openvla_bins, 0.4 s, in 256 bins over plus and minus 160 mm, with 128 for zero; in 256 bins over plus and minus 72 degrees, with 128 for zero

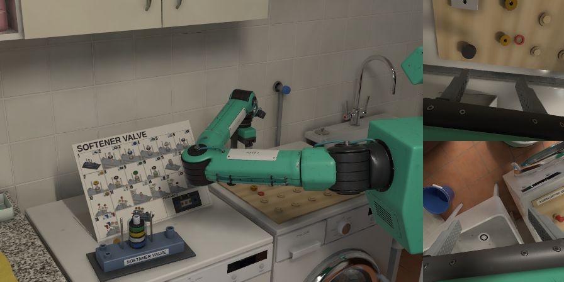R 807 -20 1882, -2 93 36, -97 8 -25, 110. L 102 59 1856, -1 93 37, 49 33 -81, 75. Base. Camera 869, 2 -93 -37

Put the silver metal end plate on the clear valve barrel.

128 128 128 128 128 128 255 167 129 195 128 128 128 175 128 128 128
